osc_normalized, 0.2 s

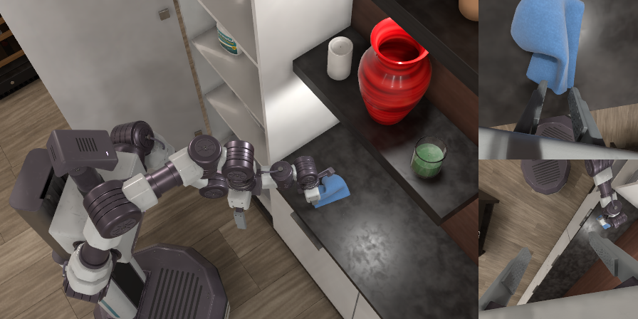R 445 32 617, 0 0 -100, 0 100 0, 104. L 580 354 28, 13 5 -99, 36 -93 -1, 36. Camera 685 -598 2037, -17 46 -87, 98 19 -9

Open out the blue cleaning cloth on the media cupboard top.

[0.000, 0.000, 0.000, 0.000, 0.000, 0.000, -1.00, -0.001, -0.005, 0.000, 0.000, 0.000, 0.000, 0.31]
